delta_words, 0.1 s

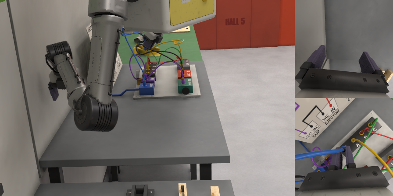R -27 470 2013, -44 83 34, 61 0 79, 13. L -313 477 1343, 2 97 24, 99 1 -14, 94. Base. Camera 665, -2 35 94, 100 6 0

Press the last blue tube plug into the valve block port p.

R right 1 down 47 near 3 tipaway 0 close 13 L right 0 tipaway 0 B500500500
